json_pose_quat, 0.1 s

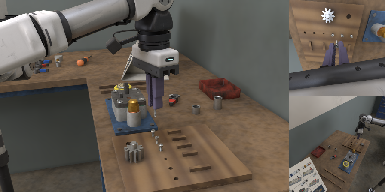R 561 -228 131, 0 0 -100, -27 96 0, 10. Base. Camera 400 -822 383, 21 91 -36, 97 -24 -3
{"arm": {"position": [0.561, -0.228, 0.131], "rotation": [0.001, 0.138, -0.990, -0.001], "gripper": 0.010}, "base": [0.000, 0.000, 0.000]}

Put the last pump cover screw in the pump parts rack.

{"arm": {"position": [0.569, -0.267, 0.114], "rotation": [0.001, 0.072, -0.997, -0.001], "gripper": 0.000}}
